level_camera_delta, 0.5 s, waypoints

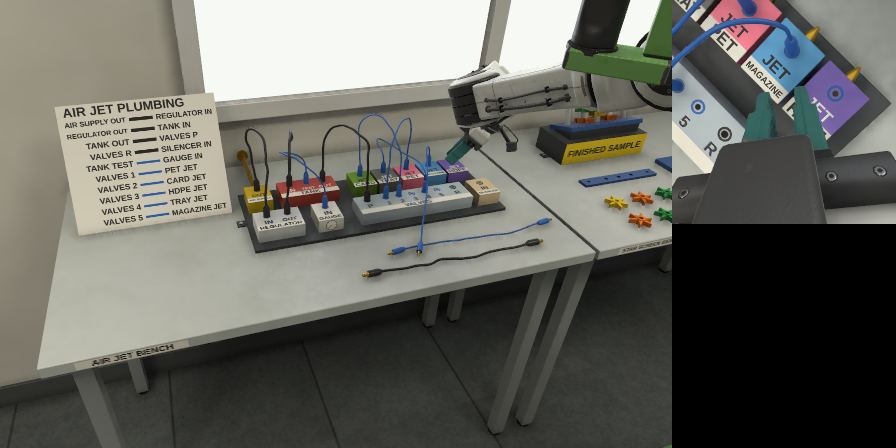R 329 662 1272, -53 83 17, 31 0 95, 21. Base. Camera 755, 1 57 82, 100 -2 0

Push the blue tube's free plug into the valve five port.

R530490400477553464503 B500500500
